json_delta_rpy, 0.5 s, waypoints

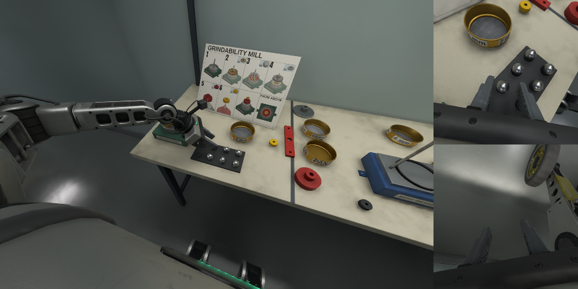R 94 -328 488, 18 11 -98, -50 87 0, 50. L 460 164 859, 33 -56 -76, -86 -51 1, 40. Base. Camera 113 25 1272, 61 21 -76, 33 -94 0

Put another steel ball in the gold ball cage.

{"left": {"position": {"x": 3.9, "y": -6.0, "z": -29.9}, "rotation": {"roll": 0.1, "pitch": 0.1, "yaw": -0.1}}}
